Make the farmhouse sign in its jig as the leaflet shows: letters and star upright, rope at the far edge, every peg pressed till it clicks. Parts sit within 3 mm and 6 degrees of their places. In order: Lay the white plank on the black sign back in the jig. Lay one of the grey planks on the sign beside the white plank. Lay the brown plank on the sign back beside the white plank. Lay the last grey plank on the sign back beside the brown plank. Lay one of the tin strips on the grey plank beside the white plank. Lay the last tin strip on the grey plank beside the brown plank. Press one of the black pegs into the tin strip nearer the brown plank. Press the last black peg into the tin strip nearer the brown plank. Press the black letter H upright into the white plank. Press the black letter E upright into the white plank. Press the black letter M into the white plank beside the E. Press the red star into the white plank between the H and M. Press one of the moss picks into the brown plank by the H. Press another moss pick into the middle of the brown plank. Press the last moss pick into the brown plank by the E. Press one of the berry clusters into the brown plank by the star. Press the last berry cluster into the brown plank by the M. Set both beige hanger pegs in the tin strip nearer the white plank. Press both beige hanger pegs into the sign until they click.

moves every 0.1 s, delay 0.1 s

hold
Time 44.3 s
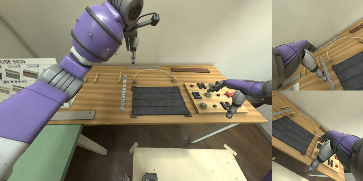C549 R583577298500600500498500600096t515488623i521606624m504606625r487607622e621561217 L498558354500600500502500400096t515512623i521394624m504394625r487393622e444552298 E499550

E502496
E505490
E507486
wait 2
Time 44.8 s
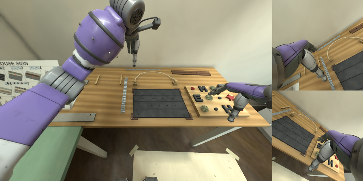C547 R584578296500600500500500600096t515488623i521606624m504606625r487607622e620561214 L500559354500600500500500400096t515512623i521394624m504394625r487393622e445552299 E500548

hold
hold
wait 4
L499502499499500499500
L498506498498501498500
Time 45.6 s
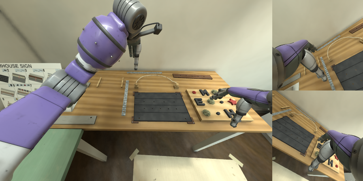C546 R585578296500600500500500600096t515488623i521606624m504606625r487607622e620562213 L501559354500600500500500400096t515512623i521394624m504394625r487393622e446553299 E500547

L496510497496502497500
L494514495494502496500e496514495
L492519493493503495500e495519493
L490522492492504493500e492522490
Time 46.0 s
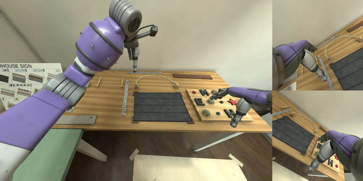C546 R585578296500600500500500600096t515488623i521606624m504606625r487607622e620562213 L499564352505600493497493400096t515512623i521394624m504394625r487393622e444559297 E500547

L487525490490504492500e490525488
L484529487489504491500e489528485
L481532484489504490500e487532481
L478532482489504488500e485532477
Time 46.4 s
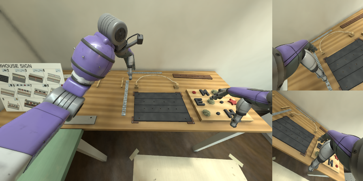C546 R585578296500600500500500600096t515488623i521606624m504606625r487607622e620562213 L493575346516596478489480403096t515512623i521394624m504394625r487393622e439571290 E500547

L475534480489503487500e484534473
L471535477489503487500e483534468
L467536473490502487500e482533463
L464534471492501487500e481531459
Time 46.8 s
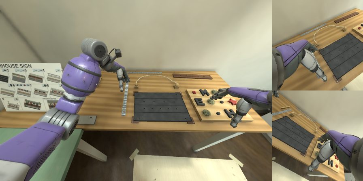C546 R585578296500600500500500600096t515488623i521606624m504606625r487607622e620562213 L483589336533587463479468408096t515512623i521394624m504394625r487393622e431585277 E500547

L461534468493501487500e480529455
L458532464494500488500e480525451
L455530460495499490500e480521447
L453526457497498491500e479516445
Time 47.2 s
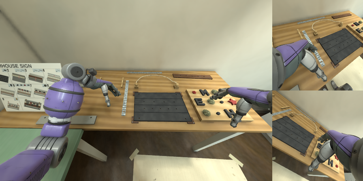C546 R585578296500600500500500600096t515488623i521606624m504606625r487607622e620562213 L466603322548575455473464411096t515512623i521394624m504394625r487393622e423596256 E500547

L452522454498498493500e479511444
L451518451499498495500e479505443
L454512452500499497500e480498445
L455507451501499498500e479493445
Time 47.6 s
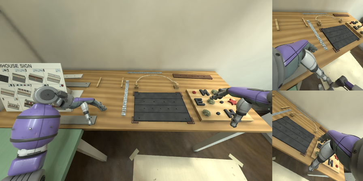C546 R585578296500600500500500600096t515488623i521606624m504606625r487607622e620562213 L446611302556570456472466410096t515512623i521394624m504394625r487393622e414599231 E500547

L458502452502500500500e481488448
L460498454504501502500e483484451
L461496458507503504500e485481452
L463496464512505506500e489480456
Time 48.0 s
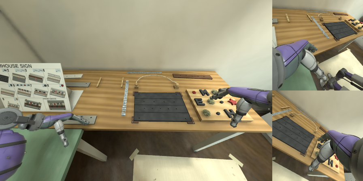C546 R585578296500600500500500600096t515488623i521606624m504606625r487607622e620562213 L428612282556573460473471408096t515512623i521394624m504394625r487393622e407593209 E500547

L462496468516506508500e493480458
L462495472517507511500e496479461
L463494474517508513500e497477464
L464491477516508515500e498476467
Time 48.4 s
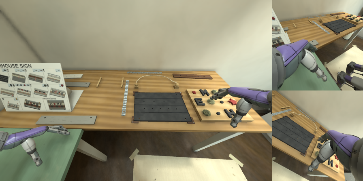C546 R585578296500600500500500600096t515488623i521606624m504606625r487607622e620562213 L411610269542587475467489406096t515512623i521394624m504394625r487393622e405584191 E500547

L467490479513507515500e498477471
L470488481511507515500e498477475
L473487483510507514500e498478478
L477487486509507513500e499480482
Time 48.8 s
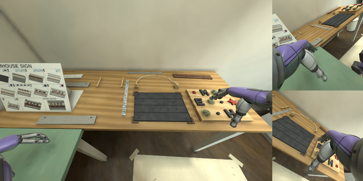C546 R585578296500600500500500600096t515488623i521606624m504606625r487607622e620562213 L396606261520598490459499409096t515512623i521394624m504394625r487393622e404575180 E500547

L481488489506506512500e499483486
L484490492505505510500e499486490
L488492494504504507500e499488492
L492494496502503505500
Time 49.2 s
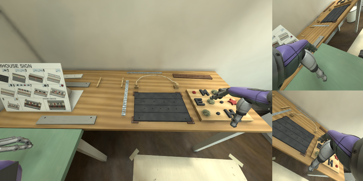C546 R585578296500600500500500600096t515488623i521606624m504606625r487607622e620562213 L388601257503600499451500413096t515512623i521394624m504394625r487393622e404568175 E500547

L496497498
hold
L500500500500500500500
hold
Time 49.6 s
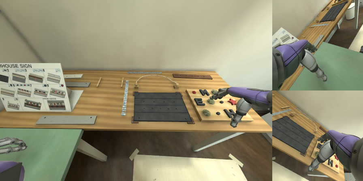C546 R585578296500600500500500600096t515488623i521606624m504606625r487607622e620562213 L386600256500600500449500414096t515512623i521394624m504394625r487393622e404567174 E500547

hold
R511514500500495500500t500503501i500497501m500496500r500496500
R521528499500491500500t500508502i500496501m500497500
R526535498500489500500t500502500i500499500r500499500
R527534499501488500500t500507502i500495501m500497500r500499500
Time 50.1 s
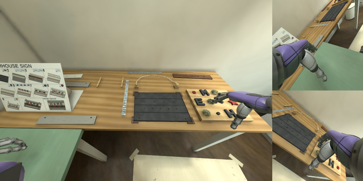C546 R592587295500600500490500599094t515494625i521602625m504603625r488603622e616568206 L386600257500600500449500414096t515512623i521394624m504394625r487393622e404567174 E500547

R527535499500488500500t500498500i500500501m500499500
R524532499500490500500r500499500
R516520499500494500500i500502500
R506507500
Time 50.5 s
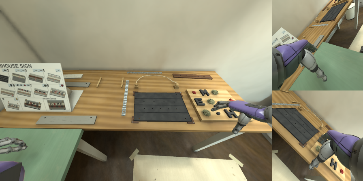C546 R601600295499600500475500597095t515492624i521602625m504602625r488603622e612572201 L386600257500600500449500414096t515512623i521394624m504394625r487393622e404568174 E500547

Rt500499500
hold
hold
hold
Rm500499500
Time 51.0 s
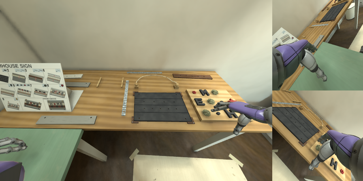C546 R602600295500600500475500597096t515491624i521602625m504602625r488603622e612572201 L386600257500600500449500414096t515512623i521394624m504394625r487393622e404568174 E500547

Rt500499500i498501500m500485499r500492501
Rt500498499i496502499m500457485r500464494
Rt500497499i495503498m502447461r501444472
Rm502463454r503451448
Rm502486467r501476457
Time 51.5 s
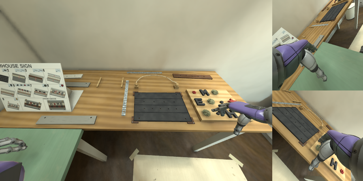C546 R602600295500600500475500597072t515489623i516602625m505550597r489552604e612572201 L386600257500600500449500414096t515512623i521394624m504394625r487393622e404567174 E500547

Rr501495475
Rt500499500m500499496
Rr500501496
hold
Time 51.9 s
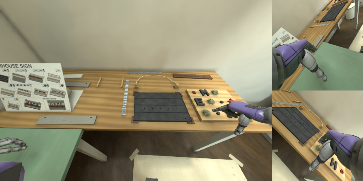C546 R602600295500600500475500597070t515488623i516601625m506544575r490540567e612572201 L386600257500600500449500414096t515512623i521394624m504394625r487393622e404567174 E500547

B503499506
B507498516
B513498528
R500501501500499500500 B518497539
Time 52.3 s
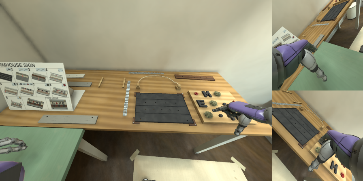C546 R602600295500600500475500597070t515488623i516601625m506544575r490541566e612572202 L386600257500600500449500414096t515512623i521394624m504394625r487393622e404568175 E500547

B524496550
B527495558
B531495566
B534495571
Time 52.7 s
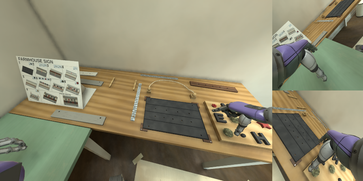C546 R601600295500600500475500597070t515488623i516601625m506544575r490541566e612572201 L386600257500600500449500414096t515512623i521394624m504394625r487393622e404568174 E500547

B536495576
R500500501 B537495579
B537495580
B537495579
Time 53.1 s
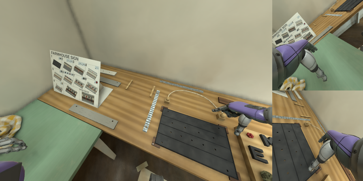C546 R601600295500600500475500597070t515488623i516601625m506544575r490541566e612571201 L386600256500600500449500414096t515512623i521394624m504394625r487393622e404568174 E500547

B536495577
B534495573
B531495567
B527495559
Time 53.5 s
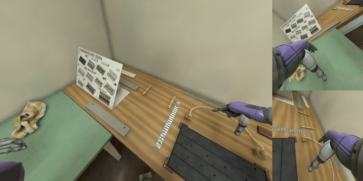C546 R601600295500600500475500597070t515488623i516601625m506544575r490541566e612571201 L386600256500600500449500414096t515512623i521394624m504394625r487393622e404568174 E500547

B523496550
B518497539
B513498529
B508498517
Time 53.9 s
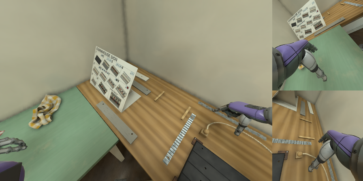C546 R602600295500600500475500597070t515488623i516601625m506544575r490541566e612571201 L386600256500600500449500414096t515512623i521394624m504394625r487393622e404567174 E500547

hold
hold
hold
hold
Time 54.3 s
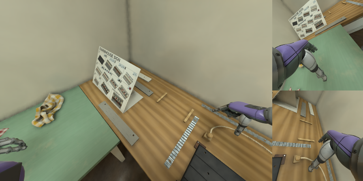C546 R602600295500600500475500597070t515488623i516601625m506544575r490541566e612572201 L386600257500600500449500414096t515512623i521394624m504394625r487393622e404568174 E500547

hold
hold
hold
hold
R490501514499504503500t500508501i499498500
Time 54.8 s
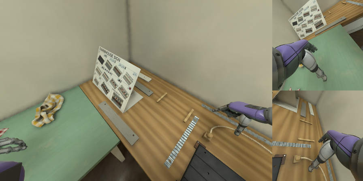C546 R602600295500600500475500597070t515488623i516601625m506544575r490541566e612572201 L386600257500600500449500414096t515512623i521394624m504394625r487393622e404567174 E500547

R480503529499508506500t500513501i499492500
R476504539499511508500t500515501i500491500
R474506543499514510500t500508500i500493499
R473506544499516511500t500506500i500499499
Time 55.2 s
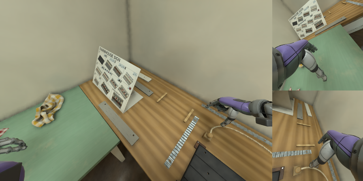C546 R593601307490600498487500599051t515502624i515591626m506544575r490541566e617569215 L386600257500600500449500414096t515512623i521394624m504394625r487393622e404567174 E500547

R474505544500516512500i500497500e495511541
R474505544501516512500t500508500i500494500m500500499r500500499e486522539
R472506545502516512500t500501500i500498500m501500500r501500500e478529540
R472506544503516511500
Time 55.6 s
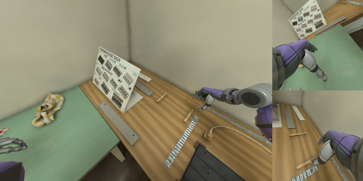C546 R581604326474596502510501600041t515509624i515586626m506544574r490541566e612576233 L386600257500600500449500414096t515512623i521394624m504394625r487393622e404568174 E500547

R471506545503516512500
R471506544504516511500m499500500
R471506543505516511500m499500500r499500500
R472506543505516511500
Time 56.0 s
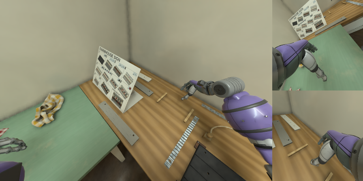C546 R569606345460591513532500595044t515507624i515588625m506543574r491541566e598587248 L386600256500600500449500414096t515512623i521394624m504394625r487393622e404567174 E500547

R472507543505516510500
R471507544506516510500
R470507544507517510500
R471507542507516509500
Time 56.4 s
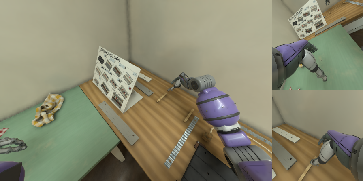C546 R557609364451582530553501585044t515506624i515588625m506543574r490540566e581593260 L386600256500600500449500414096t515512623i521394624m504394625r487393622e404567174 E500547

R472507540507515508500
R475506535507514507500
R480505528506512506500e471498515
R489503516504507503500e487497509
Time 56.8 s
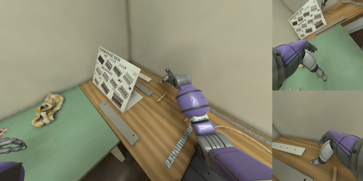C546 R546611381450573547569501572044t515506624i515588625m506543574r490540566e565594268 L386600256500600500449500414096t515512623i521394624m504394625r487393622e404567174 E500547

R497501505
hold
hold
hold
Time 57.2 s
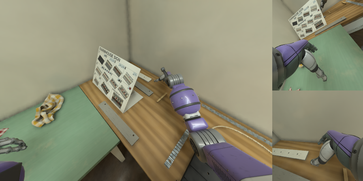C546 R544611384451571551572500569044t515506624i515588625m506543574r490540566e564594269 L386600256500600500449500414096t515512623i521394624m504394625r487393622e404567174 E500547

R500499500 L500499500
R500498500e500505502 Le499503500
Re501510503 Le498505501
Re502514504 Le498508501
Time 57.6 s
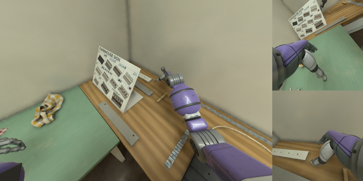C546 R544609383451571551572500569044t515506624i515588625m506543574r490540566e564594269 L386598256500600500449500414096t515512623i521394624m504394625r487393622e404566174 E500547

Re503515505 Le497508501
Re503517506 Le497510502
Re502517507 Le496511502
Re502517507 Le496511502
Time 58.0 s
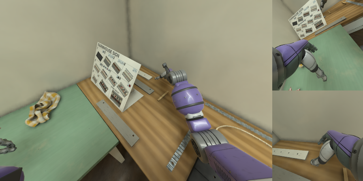C546 R544601380451571551572500569044t515506624i515588625m506543574r490540566e565593268 L386589253500600500449500414096t515512623i521394624m504394625r487393622e402563172 E500547

Re502517507 Le496511502
Re502516508 Le496511503
R500500500e502516508 Le496511503
Re501515507 Le496510503
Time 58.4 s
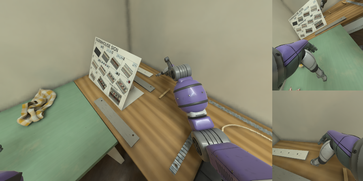C546 R544592378451571551572500569044t515506624i515588625m506543574r490540566e566591269 L386581251500600500449500414096t515512623i521394624m504394625r487393622e401558171 E500547

R500501500e501513506 Le496509502
Re501510506 L500501500e497508502
R500501500e501508504 Le498506502
Re500505503
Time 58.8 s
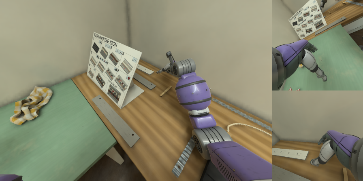C546 R544586377451571551572500569044t515506624i515588625m506543574r490540566e566589270 L386575250500600500449500414096t515512623i521394624m504394625r487393622e399556170 E500547

R500501500
hold
hold
hold
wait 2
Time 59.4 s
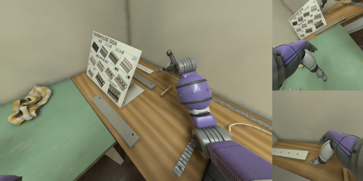C546 R544585377451571551572500569044t515506624i515588625m506543574r490540566e566589271 L386574249500600500449500414096t515512623i521394624m504394625r487393622e399555170 E500547

Re511496501
Re525490502
Re533484503
Re533481504
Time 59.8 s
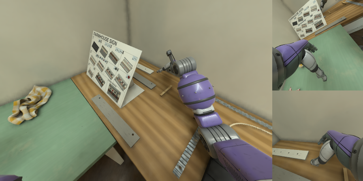C546 R544585377451571551572500569044t515506624i515588625m506543574r490540566e575585271 L386574249500600500449500414096t515512623i521394624m504394625r487393622e399555170 E500547

R500500500e532478504
Re529476504
Re527474505
Re523475505
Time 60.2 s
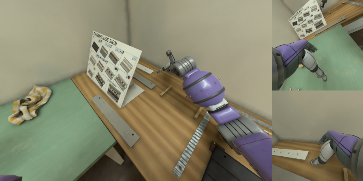C546 R544585377452571551572499569044t515506624i515588625m506543574r490540566e587576273 L386574249500600500449500414096t515512623i521394624m504394625r487393622e399555170 E500547

hold
Re506493501
hold
hold
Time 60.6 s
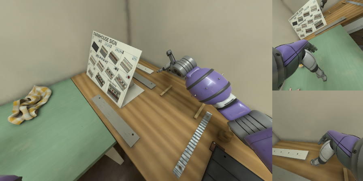C546 R544585377451571551572500569044t515506624i515588625m506543574r490540566e591571274 L386574249500600500449500414096t515512623i521394624m504394625r487393622e399555170 E500547

R498500502499500500500
R489502514496499497500
R479504526493498494500
R473505532492497492500
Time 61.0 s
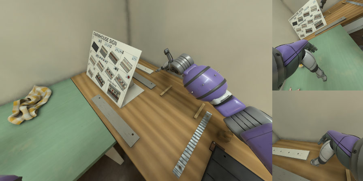C546 R540586382453575546571501570044t515506624i515588625m506543574r490540566e584569280 L386574249500600500449500414096t515512623i521394624m504394625r487393622e399555170 E500547

R472505532492497491500
R473505532492498491500
R475504530493498491500
R484503518495499494500
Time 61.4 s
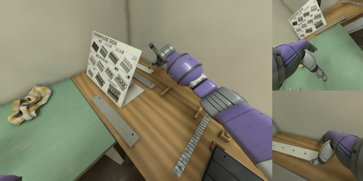C546 R529589395462585535568501573044t515506624i515588625m506543574r490540566e564560293 L386574249500600500449500414096t515512623i521394624m504394625r487393622e399555170 E500547

R495501506
hold
R500500500501500500500
hold
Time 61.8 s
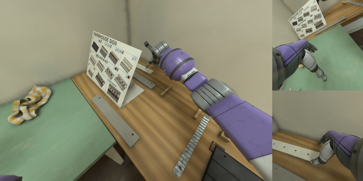C546 R528589397463587534568500573044t515506624i515588625m506543574r490540566e561558294 L386574249500600500449500414096t515512623i521394624m504394625r487393622e399555170 E500547

hold
R501509500
R502518500
R502523501
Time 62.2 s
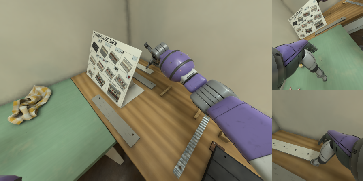C546 R528593397463587534568500573044t515506624i515588625m506543574r490540566e561559293 L386574249500600500449500414096t515512623i521394624m504394625r487393622e399555170 E500547

R502523501
R501519500e500504498
R500515500
R501512500
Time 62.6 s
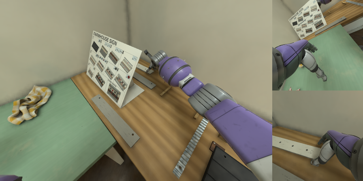C546 R529601397463587534568500573044t515506624i515588625m506543574r490540566e560561293 L386574249500600500449500414096t515512623i521394624m504394625r487393622e399555170 E500547

R500512500
R500507500
hold
Ri500499500
Rt499503500i500497500
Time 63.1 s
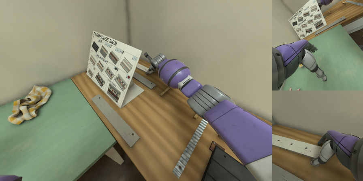C546 R529603397463586534568500573044t516506624i515588625m506543574r490540566e560562292 L386574249500600500449500414096t515512623i521394624m504394625r487393622e399555170 E500547

Rt499505500i500495500
Ri500495500
R500503500t499505500i500495500
Rt499505500i500495500
Ri500495500
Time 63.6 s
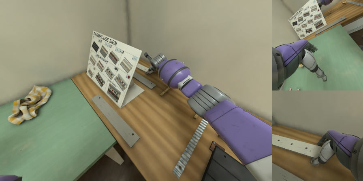C546 R529603397463586534568500573040t516509624i516583625m506543574r490540566e560562292 L386574249500600500449500414096t515512623i521394624m504394625r487393622e399555170 E500547

Rt499505500i500495500
Ri500495500
Rt499504500
Rt498504500i499495500
Rt498505500
Rt499505500i500495500
Ri500495500
Rt500512499i501488498m500500499r500500499
Rt500525495i502476494m500500497r500500497
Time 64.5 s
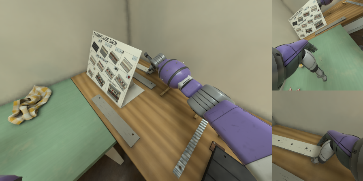C546 R528603397463586534568500573032t516514624i515577626m506543574r490541566e559562292 L386574249500600500449500414096t515512623i521394624m504394625r487393622e399555170 E500547

Rt502535491i504467490
Rm500500497r500500497
R501499500t502536490i504466489m500500497r500500497
R502496499m500500497
